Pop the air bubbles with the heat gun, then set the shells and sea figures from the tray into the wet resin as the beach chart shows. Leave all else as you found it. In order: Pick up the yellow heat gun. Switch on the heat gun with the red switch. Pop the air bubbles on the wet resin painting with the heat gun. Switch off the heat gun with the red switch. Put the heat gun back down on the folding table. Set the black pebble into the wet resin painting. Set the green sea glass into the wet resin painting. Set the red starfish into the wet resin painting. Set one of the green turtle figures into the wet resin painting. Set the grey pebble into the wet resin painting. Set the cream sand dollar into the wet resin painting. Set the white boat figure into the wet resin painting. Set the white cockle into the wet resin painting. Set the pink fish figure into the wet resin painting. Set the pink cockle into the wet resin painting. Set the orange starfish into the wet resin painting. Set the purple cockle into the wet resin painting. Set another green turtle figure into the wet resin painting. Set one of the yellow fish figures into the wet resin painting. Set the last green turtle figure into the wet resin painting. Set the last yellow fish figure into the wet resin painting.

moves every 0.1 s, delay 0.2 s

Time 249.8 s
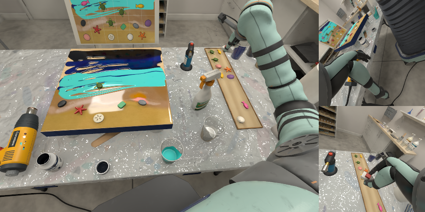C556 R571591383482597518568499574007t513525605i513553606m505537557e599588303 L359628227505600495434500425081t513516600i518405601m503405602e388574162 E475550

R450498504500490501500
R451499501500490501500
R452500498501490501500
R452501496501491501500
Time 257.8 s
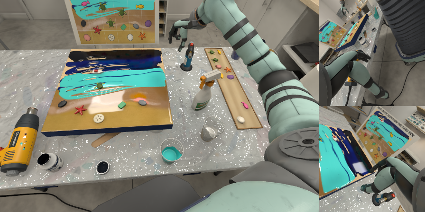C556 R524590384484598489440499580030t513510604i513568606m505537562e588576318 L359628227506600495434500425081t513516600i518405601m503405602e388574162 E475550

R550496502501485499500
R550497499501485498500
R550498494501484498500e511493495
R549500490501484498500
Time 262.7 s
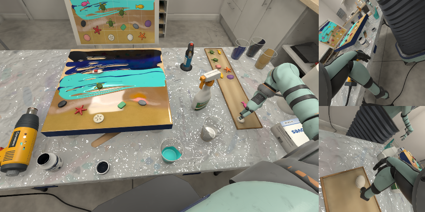C556 R601640335500600500416500445035t513505597i513571593m505537562e615589279 L359628227506600495434500425081t513516600i518405601m503405602e388574162 E475550

R500500499500518500500t500501498m499500500
R501500500500518500500t500503498i500498499m500500499
R501500500500518500500i500498500m501500497
R501501499501518500500t500500498i500501500m501500500
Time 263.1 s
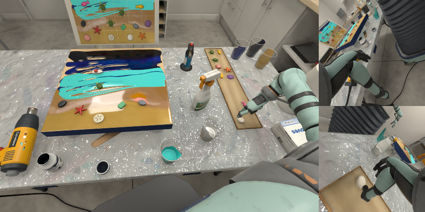C556 R601641335500600500403500474032t513508593i513569591m505537562e615592273 L359628227506600495434500425081t513516600i518405601m503405602e388574162 E475550

R501501499501518500500t499500498
R501500499500518500500t500500498m500500502
R500500499500518501500
R500501499500517500500e495511485
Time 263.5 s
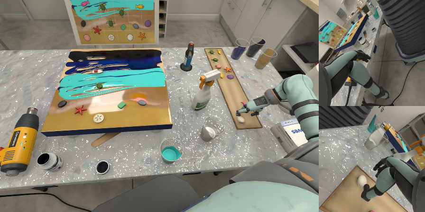C556 R601642335500600500400500502031t513509592i513569591m506537562e615595266 L359628227505600495434500425081t513516600i518405601m503405602e388574162 E475550

R500501500500517500500
R500500500501518500500
R501500499501518500500
R501501499500518500500
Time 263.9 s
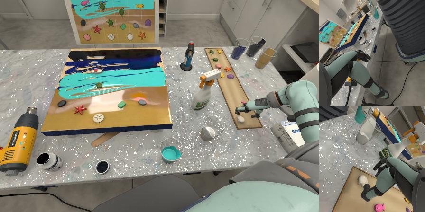C556 R601642335500600500403500525031t513509591i513569591m505537562e613598261 L359628227505600495434500425081t513516600i518405601m503405602e388574162 E475550

R500501499500518500500
R500500500500518500500
R500500500500518500500
R500500500501518500500e490509487
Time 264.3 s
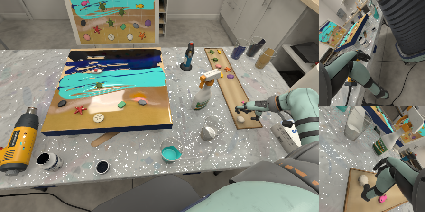C556 R602643334500600500416500554031t513509591i513569591m505537562e611602253 L359628227505600495434500425081t513516600i518405601m503405602e388574162 E475550

R501501499501518500500
R501501499500517500500
R500500500500517500500
R500500500500518500500
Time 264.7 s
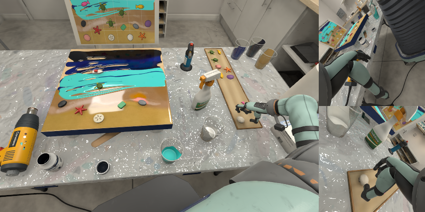C556 R602644334500600501432500573031t513509591i513569591m505537562e607605249 L359628227506600495434500425081t513516600i518405601m503405602e388574162 E475550

R500501500500518500500e487510490
R500501500501518500500
R500500500501518500500
R501500500500518500500
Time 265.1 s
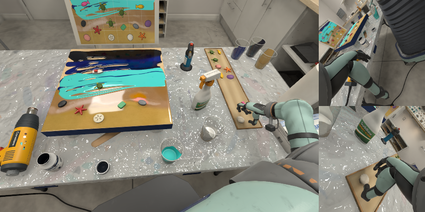C556 R602644335501600501454500589031t513509591i513569591m505537562e603608245 L359628227505600495434500425081t513516600i518405601m503405602e388574162 E475550

R501501500500518500500
R500501500500518500500
R500500500500517500500
R500500500500515500500e483510500
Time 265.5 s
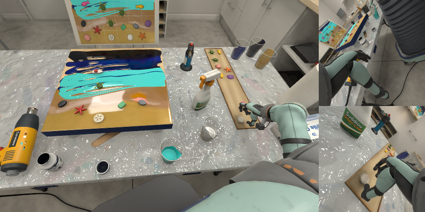C556 R602645335501600501485499599031t513509591i513569591m505537562e596613241 L359628227505600495434500425081t513516600i518405601m503405602e388574162 E475550

R500501500500513500500
R500500500500510500500
R501500500500507500500
hold
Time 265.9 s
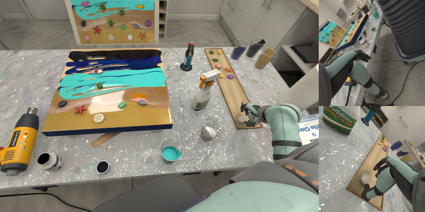C556 R602646335500600501503499600031t513509591i513569591m505537562e591616241 L359628227506600495434500425081t513516600i518405601m503405602e388574162 E475550

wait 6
Rt500499501i500501502
Rt501497506i499505508
Rt501490511i499514511
Rt499484511i500519508
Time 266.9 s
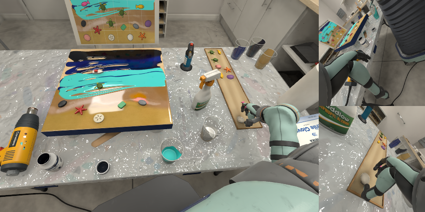C556 R602646335501600501508499600031t513509591i513570592m505537562e589617241 L359628227506600495434500425081t513516600i518405601m503405602e388574162 E475550

Rt498485506
Rt501491501i501502502
Rt500497500
Rt500498500i501498501
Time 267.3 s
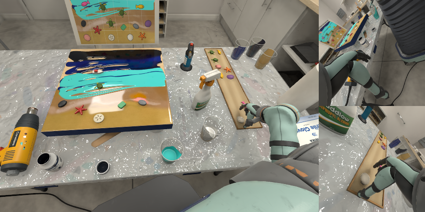C556 R602646335501600501508499600057t513494604i512590603m505537562e589617241 L359628227506600495434500425081t513516600i518405601m503405602e388574162 E475550

Ri500501500
hold
Rt500503501i500493501
R501499500500498500500t500509501i500489501
R501499500500495500500t500513501i500488501
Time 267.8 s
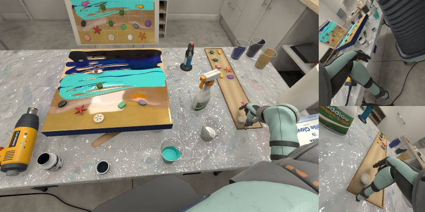C556 R602646335501600501508499600060t513490603i513589604m505537562e589617241 L359628227506600495434500425081t513516600i518405601m503405602e388574162 E475550

R501499500500492500500t500512500i500488500
R501499500500489500500t500510499i500488500
R501499500500486500500t500511500i500495500
R501499500500485500500t500506500i500495500
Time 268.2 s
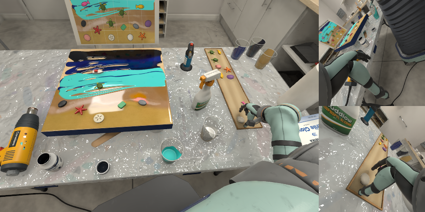C556 R602646335501600501500499600041t513502605i513575605m505537562e591615241 L359628227506600495434500425081t513516600i518405601m503405602e388574162 E475550

R501499500499484500500t500504500
R501498500500484500500t499500500i500498500
R501498500500484501500t500504500i500495500m500500498e511493505
R501498500500484501500t500501500i500499500m499500500
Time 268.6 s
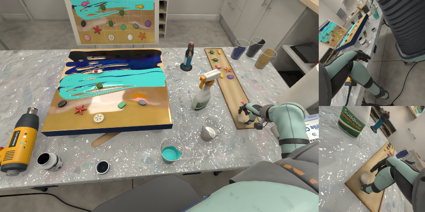C556 R602646335501600500474500597027t513511604i513566605m505537562e600610242 L359628227506600495434500425081t513516600i518405601m503405602e388574162 E475550

R501498500500484500500t500505500i500495500m500500499
R501499500500484500500t499500500i500502500m500500501
R501499500500484500500t500499500
R501499500500484500500
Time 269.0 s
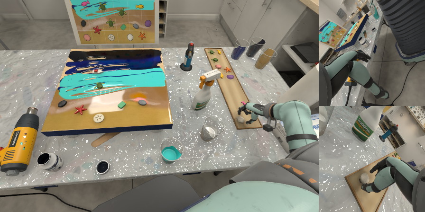C556 R602645335501600501451500587023t513514604i513563605m505537561e605607245 L359628227506600495434500425081t513516600i518405601m503405602e388574162 E475550

R501500500500484501500t500499500
R500501500499485500500e505497511
R500501500499486500500
R500501500500488500500
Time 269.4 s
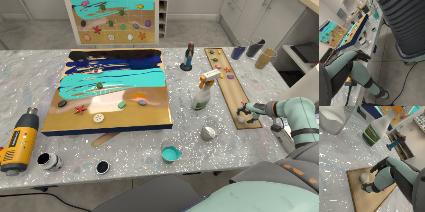C556 R602646335500600501431499573026t513513604i513565605m505537562e608604249 L359628227506600495434500425081t513516600i518405601m503405602e388574162 E475550

R500501500500492500500
R500500500500495500500
hold
R501499499500499500500
